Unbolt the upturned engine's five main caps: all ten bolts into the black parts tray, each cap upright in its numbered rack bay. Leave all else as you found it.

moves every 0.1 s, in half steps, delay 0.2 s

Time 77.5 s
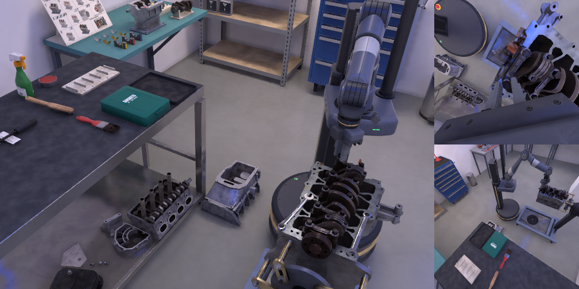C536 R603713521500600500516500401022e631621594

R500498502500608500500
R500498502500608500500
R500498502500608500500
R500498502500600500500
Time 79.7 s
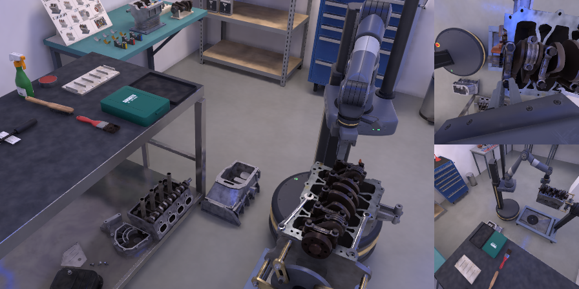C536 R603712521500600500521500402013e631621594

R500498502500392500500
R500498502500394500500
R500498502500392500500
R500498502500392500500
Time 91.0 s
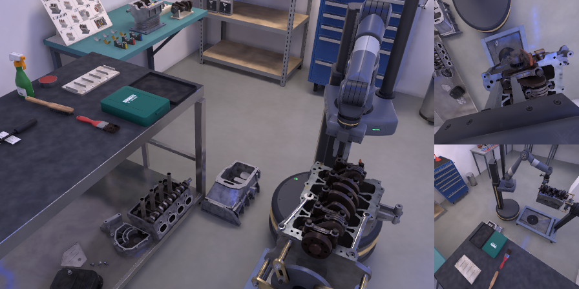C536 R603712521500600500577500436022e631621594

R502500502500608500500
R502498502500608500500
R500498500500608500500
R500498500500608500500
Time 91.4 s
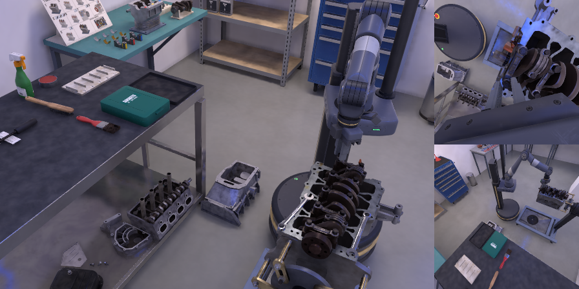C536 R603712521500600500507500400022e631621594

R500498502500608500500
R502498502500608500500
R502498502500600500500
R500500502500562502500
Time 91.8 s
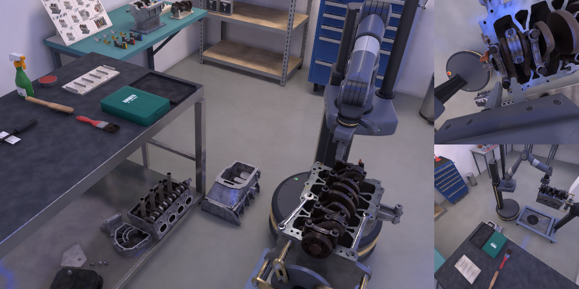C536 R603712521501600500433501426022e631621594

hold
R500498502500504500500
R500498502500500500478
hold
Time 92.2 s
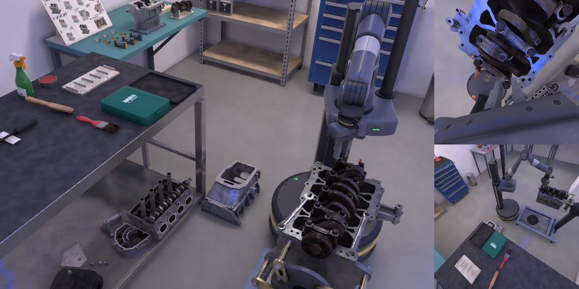C536 R603712521500600500410500456022e631621594

hold
R500502502
hold
hold
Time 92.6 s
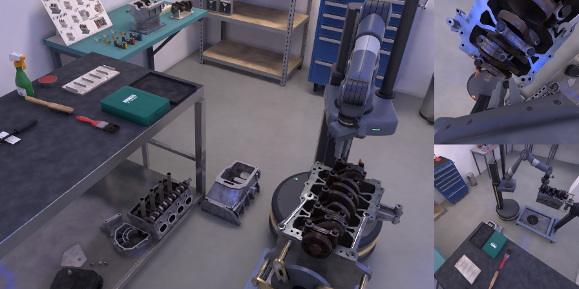C536 R603712521500600500410500456013e631621594

R500502502500454500500
R500500502500410500500
R500500502500392500500
R500500502500390498500
R500500502500392498500
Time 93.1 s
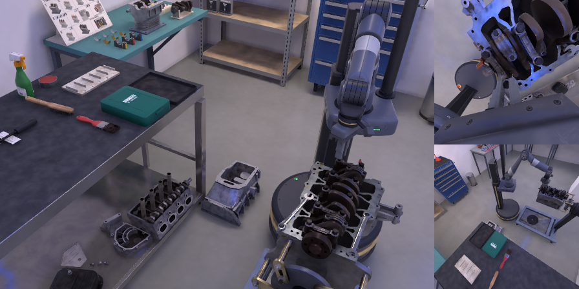C536 R603712521500600500453500412013e631621594

R498500502500392500500
R498500502500392500500
R498498502500392500500
R498498502500394500500
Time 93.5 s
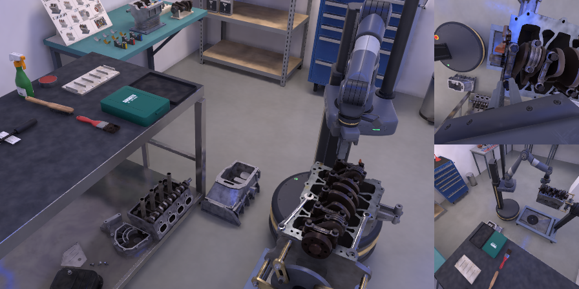C536 R603712521500600500531500405013e631621594

R498498502498392500500
R498498502498392500500
R500496502500392500500
R500496502500392500500
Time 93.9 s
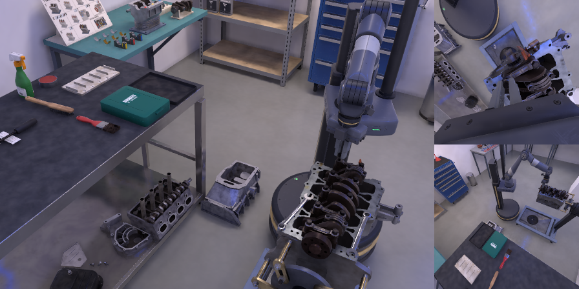C536 R603712521500600500590500456013e631621594

R500496502500392500500
R500494502500392500500
R500494500498392500500
R500494500498390500500
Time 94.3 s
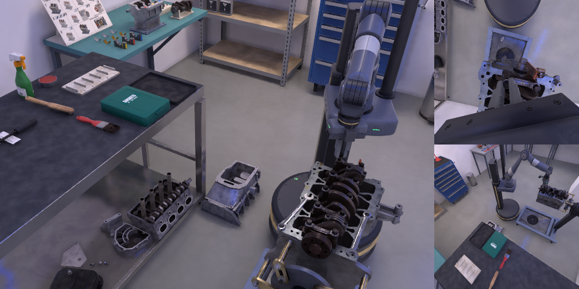C536 R603712522500600501597500524013e631621594

R500494500500392500500
R500492500500394500500
R500492502498394500500
R500492502498392500500
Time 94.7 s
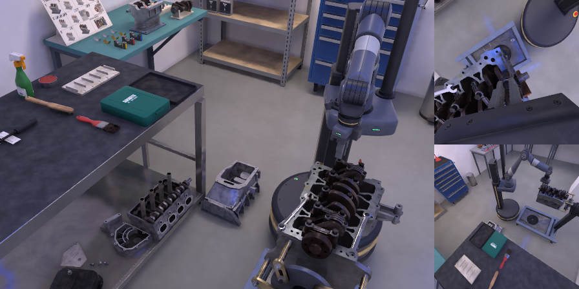C536 R603712521500600501549499587013e631621594

R500492502500394500500
R500492502500392500500
R500490502498392500500
R500490502500392500500
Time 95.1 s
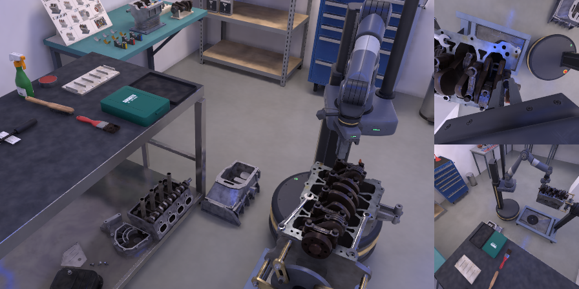C536 R603711521500600500461500592013e631621594

R500490502500402500500
R500490502500438500500
R500490502500476500500
hold
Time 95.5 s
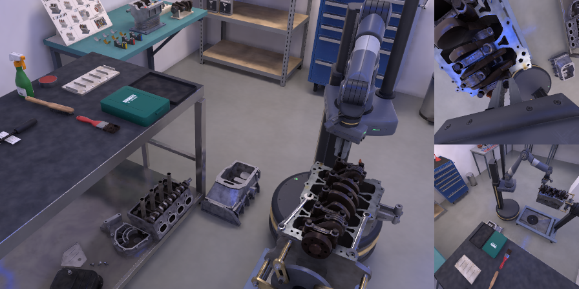C536 R603711521500600500418500558013e631621594

hold
R500496502500500500514
R500500502500500500509
R501504504
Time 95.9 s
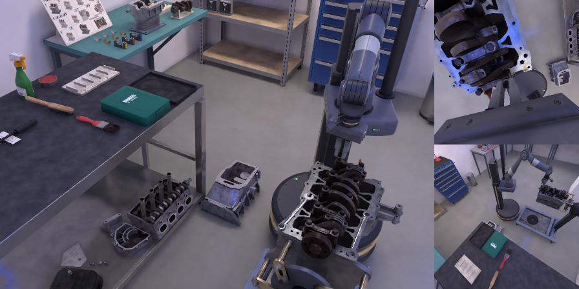C536 R602711521500600500417500556023e631620594

R502506502500508498500
R502502502500546498500
R499500504500586500500
R499500504500604500500
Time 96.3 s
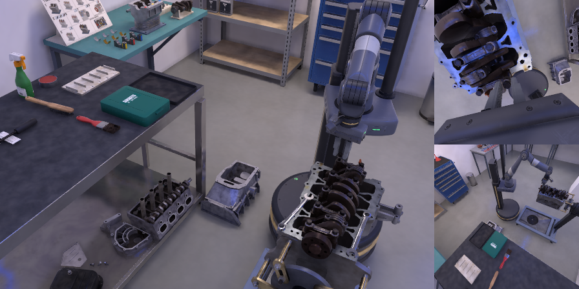C536 R603712521501600500425500567022e631621594

R500500502500608500500
R500498502500606500500
R500498502500608500500
R500498502502608500500
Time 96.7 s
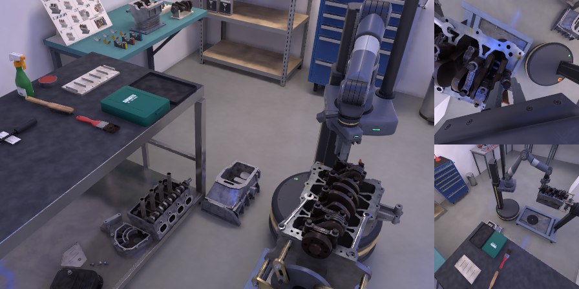C536 R603712521500600500495500600022e631621594

R500500502502608500500
R500498502500608500500
R500498502500608500500
R500498502500606500500
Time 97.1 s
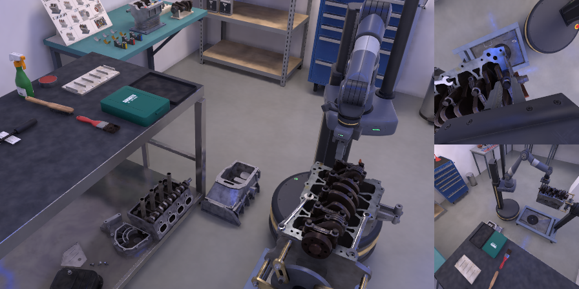C536 R603712521500600500569500572022e631621594

R500500502500606500500
R500498502500606500500
R500498502500608500500
R502498502500610500500
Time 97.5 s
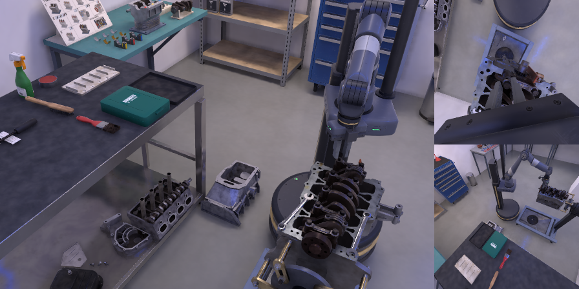C536 R603712521500600500600500502022e631621594

R502498502500606500500
R500498502500608500500
R500498502500608500500
R500500502500608500500
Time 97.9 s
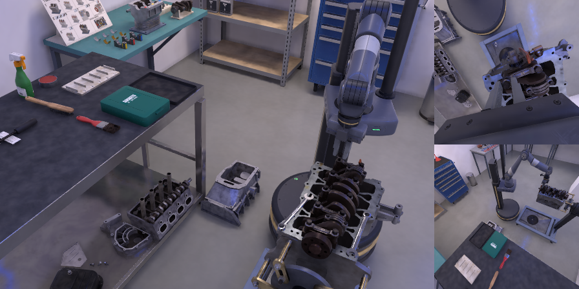C536 R603712521500600500570500429022e631621594

R500500502500608500500
R500498502500608500500
R500498500500606500500
R500498500500608500500
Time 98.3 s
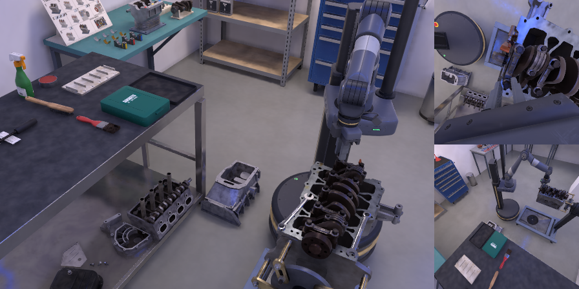C536 R603712521500600500487500401022e631621594

R500498502500608500500
R499498504500608500500
R502500502500600500500
R502500502500564500500
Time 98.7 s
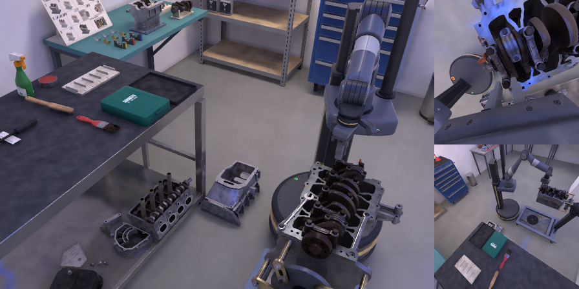C536 R602712521501600500426501433022e631621594

R500498502
hold
R500498502500500500478
hold
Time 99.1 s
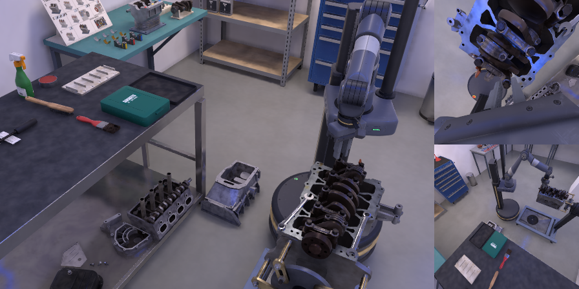C536 R603712521501600500410501456022e631621594

hold
hold
hold
hold
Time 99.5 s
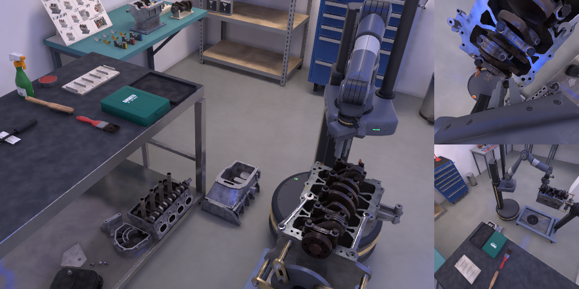C536 R603711521501600500410501456013e631621594

R500500502500454500500
R500500500500410500500
R500500502500394500500
R500500502498394500500
R500498502498392500500
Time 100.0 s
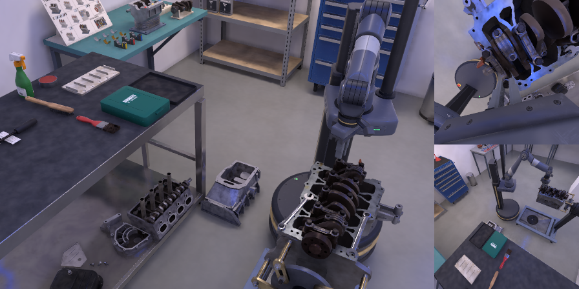C536 R603711521500600500444500417013e631621594

R500498502500392500500
R500498502500392500500
R500496502500392500500
R500496502500394500500
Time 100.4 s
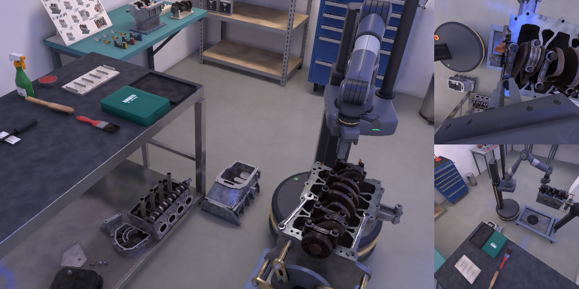C536 R603711521500600500522500402013e631621594

R500496502500392500500
R500496502500390500500
R500494502500392500500
R500494502500392500500
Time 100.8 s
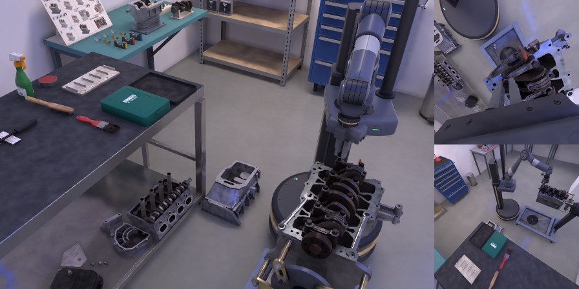C536 R603711521500600500590500456013e631621594

R500494502498392500500
R500494502498392500500
R500494502500394500500
R500492502500392500500
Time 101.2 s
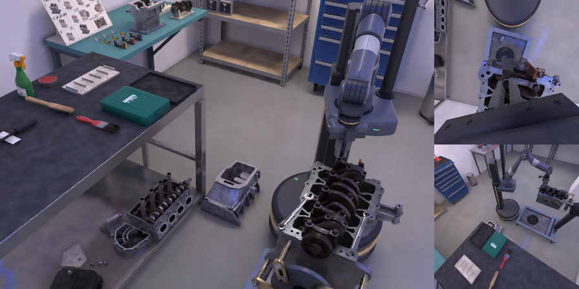C536 R603711521500600500597500525013e631620595

R500492502500392500500
R500492502500392500500
R500492502498392500500
R498490502498392500500
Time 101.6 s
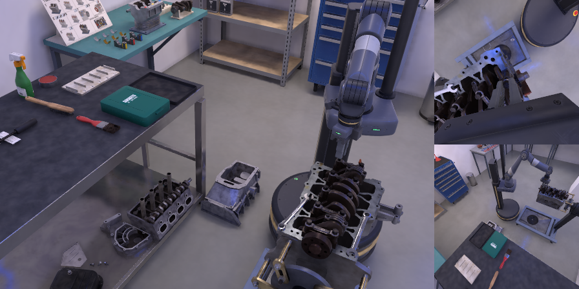C536 R603711521500600500549500587013e631621594

R498490502500392500500
R500490502500394500500
R500490502498392500500
R500490502498394500500
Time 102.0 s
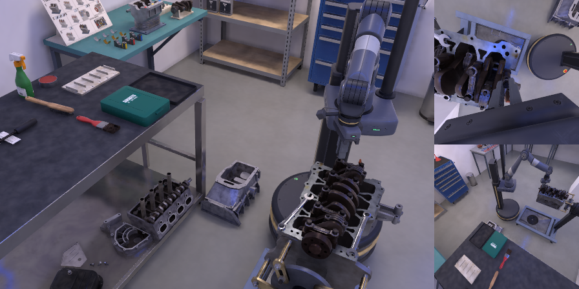C536 R603711521500600501471500596013e631621594

R500490502500400500500
R500490502500438500500
R500490502498478500500
hold
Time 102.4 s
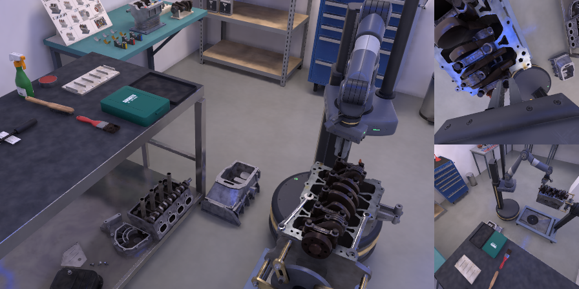C536 R603711521500600500418500557013e631621594

R500490502500500500500
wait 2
R500494502500500500514
R500498502500500500509
R500502502
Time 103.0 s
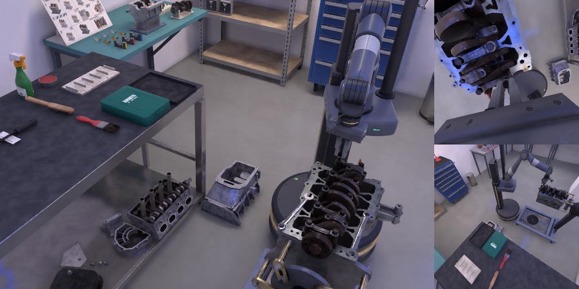C536 R603711521500600500417500556016e631620595

R500506502500508500500
R500502502500544500500
R501500504500584500500
R501500504500604500500
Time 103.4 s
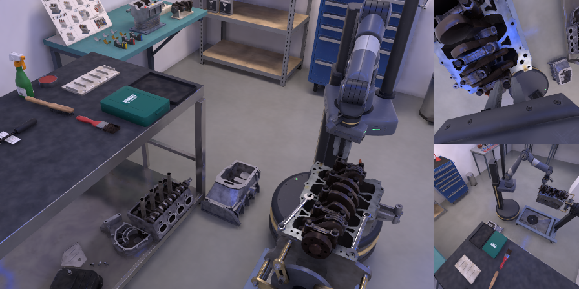C536 R602711521500600500426500567022e631621594

R500500502500606500500
R500498500500608500500
R500498502500608500500
R500498502500606500500
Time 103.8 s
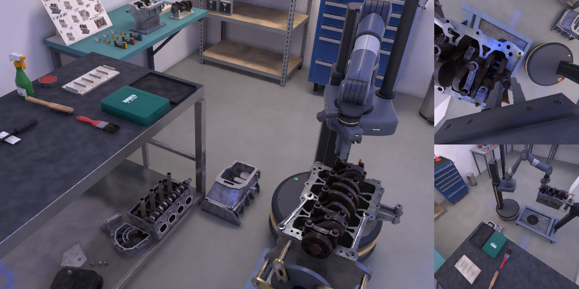C536 R603711521500600500495500600022e631621594

R500500502500608500500
R500500502500608500500
R500500502500608500500
R500498502500606498500
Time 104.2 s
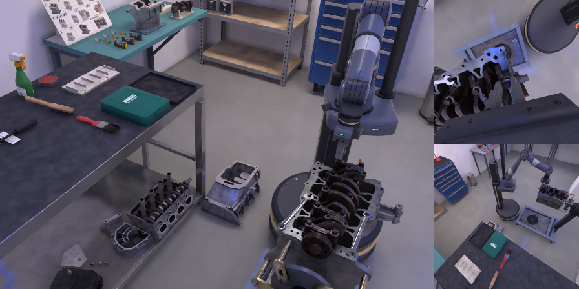C536 R603711521500600500569500572022e631621594

R500498502500608498500
R500498502500608500500
R500498502500608500500
R500498502500608500500
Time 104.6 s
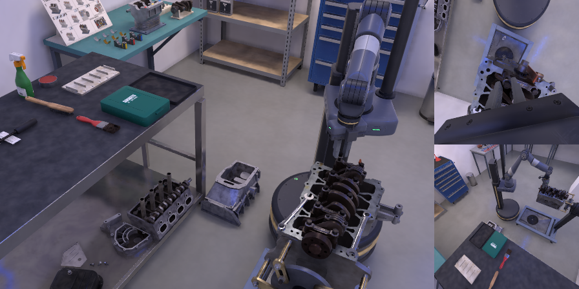C536 R602711521500600500600500501022e631621594

R500498502500608500500
R500498502500608500500
R500498502500608500500
R500498502500608500500
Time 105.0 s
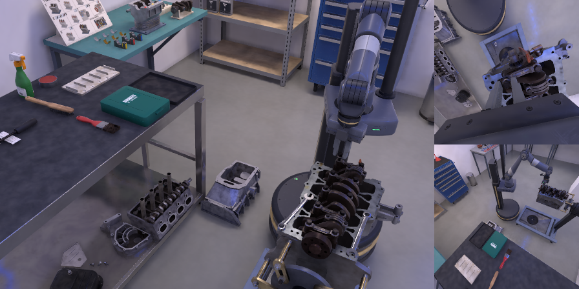C536 R602711521500600500570500429022e631621594

R500500502500608500500
R502500502500606500500
R502498502500608500500
R500498502500608500500
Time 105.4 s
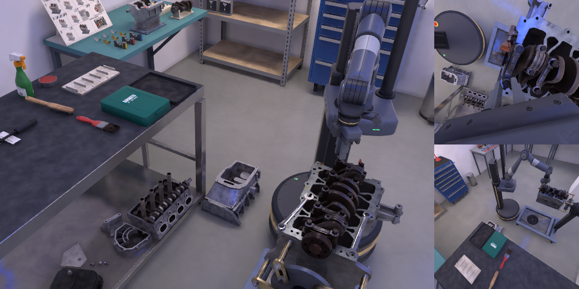C536 R602711521500600500497500400022e631621594

R500500500500606500500
R500500502500608500500
R500498502500600500500
R500498502500562500500
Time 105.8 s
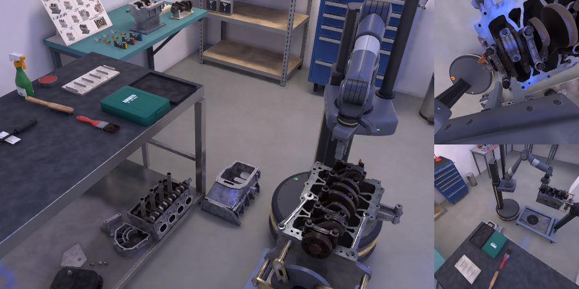C536 R602711521500600500420500440022e631621594

R500500502500522500500
hold
R502498502498500500478
hold
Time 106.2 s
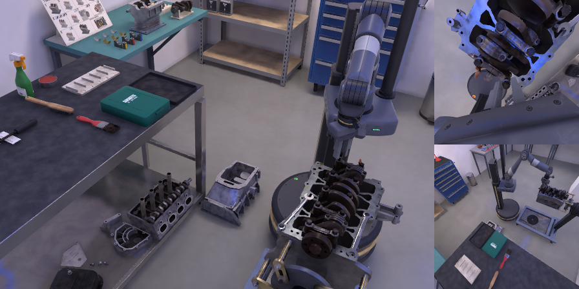C536 R602712521500600500410500456022e631621594

R500498502500500500500
hold
hold
hold
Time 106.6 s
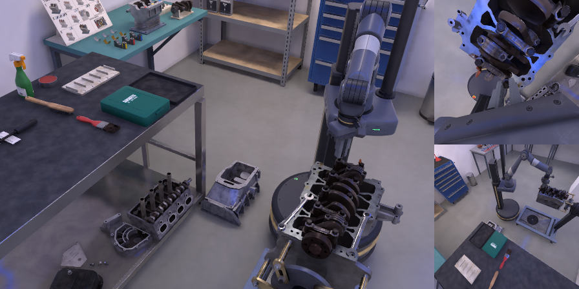C536 R603711521500600500410500456013e631621594

R500502502500454500500
R500502502500410500500
R500500502500392500500
R500500502500390500500
R498500502500392500500
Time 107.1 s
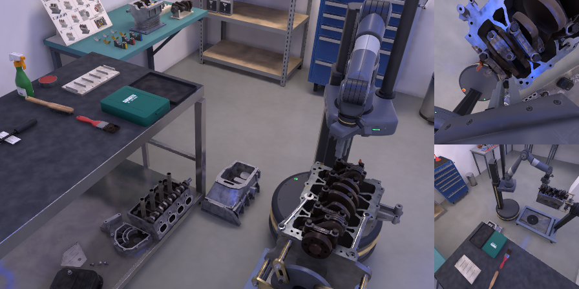C536 R603711521500600500444500417013e631621594

R498498502500392500500
R498498502500392500500
R498498502498392500500
R498498502498394500500
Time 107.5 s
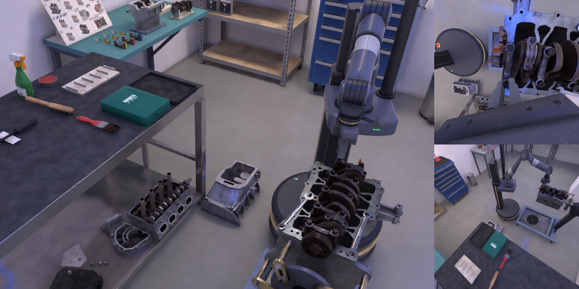C536 R603711521500600500511500401013e631621594

R498496500500390500500
R500496500500392500500
R500496502498392500500
R500496502498394500500
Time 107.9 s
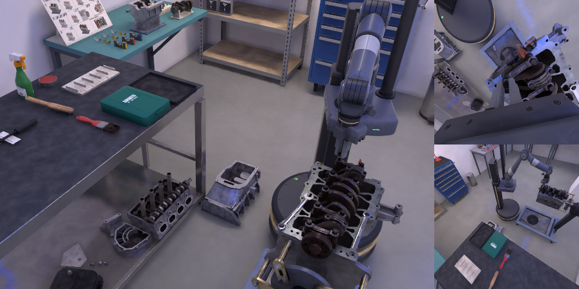C536 R603711521501600501580500440013e631621594

R498496500498392500500
R498494500498390500500
R498494500498390500500
R500494500498392500500
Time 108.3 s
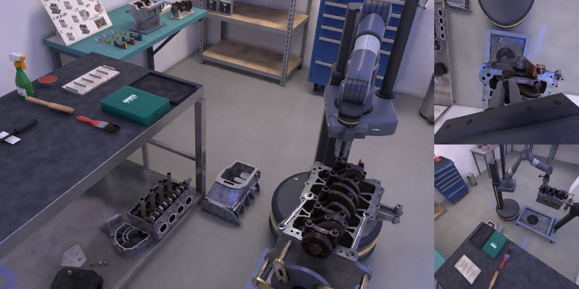C536 R603711521500600501599499514013e631621594

R500494500498392500500
R500494500498392500500
R500492500498392500500
R500492500498394500500
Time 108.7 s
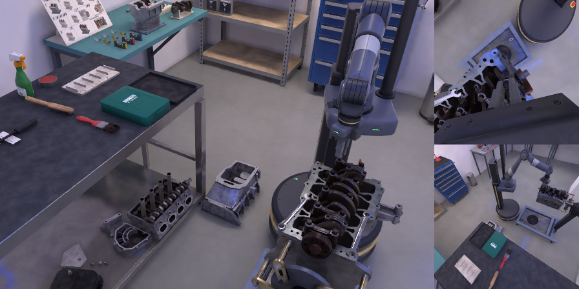C536 R603711521500600501557499582013e631621594

R498492502498392500500
R500492502498390500500
R500490502500392500500
R500490502500392500500
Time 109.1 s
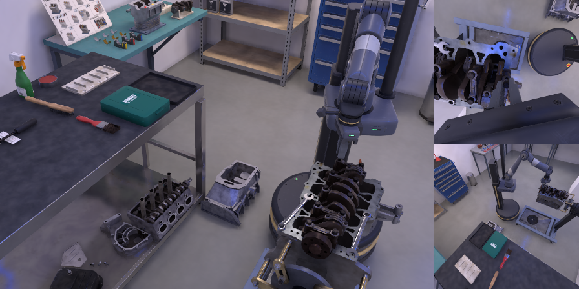C536 R603711521500600500481500598013e631620595

R500490502498400500500
R500490502498438500500
R500490502500476500500
hold
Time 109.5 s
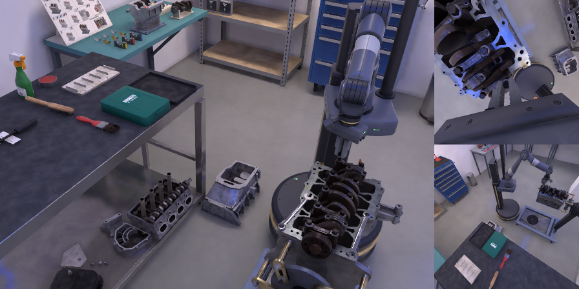C536 R603711521500600500419500559013e631620595

hold
R500494502500502500514
R500498502500500500509
R499500504500500500500
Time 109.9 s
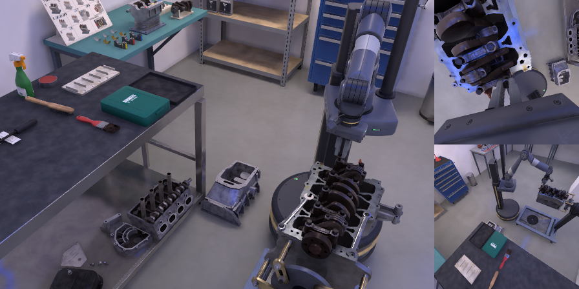C536 R603711521500600500417500556014e631620595

R499506504500508500500
R499504504500546500500
R500500502500584500500
R500500502500602500500
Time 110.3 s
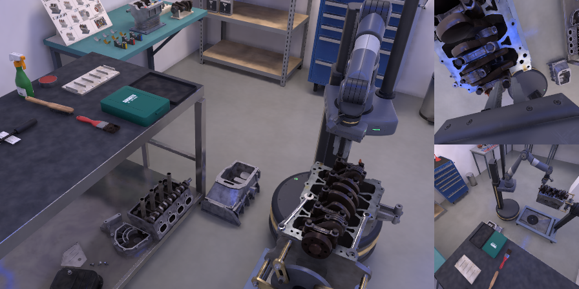C536 R602711521500600500421500561022e631620595

R502500502500608500500
R502498502500608500500
R502498502500608500500
R500498502500608500500
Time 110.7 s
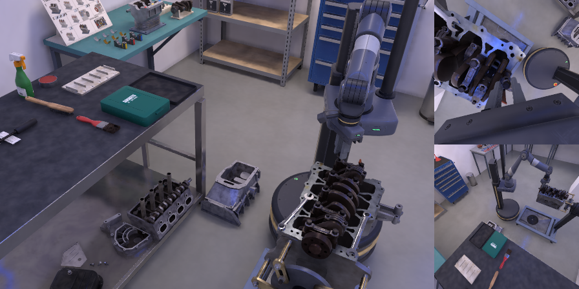C536 R602711522500600500485500599022e631620595

R500500502500606500500
R500498502500608500500
R500498502500606500500
R500498500500608500500
